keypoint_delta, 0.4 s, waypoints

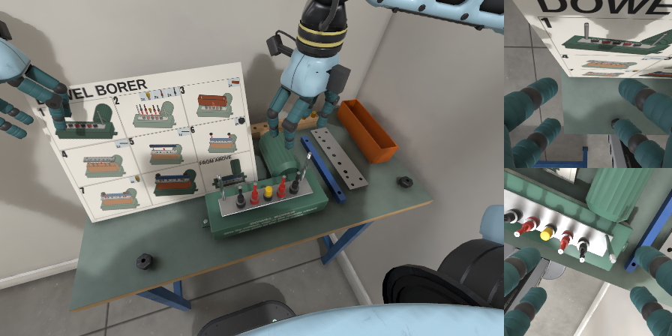R 86 261 301, -2 100 -1, 76 2 65, 70, tips 19 -43 131, 19 43 131, -19 43 131, -19 -43 131. L -362 241 291, 0 100 0, 96 0 29, 45, tips 19 30 131, 19 -30 131, -19 -30 131, -19 30 131. Base. Head -17 52. Camera 1295, 0 79 61, 100 0 0

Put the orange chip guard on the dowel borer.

R632501606490501514517498490t500500500i500500500m500500500r500500500 L500500500496500499504500501t500500499i500500500m500500500r500501500 B500500500 E501500
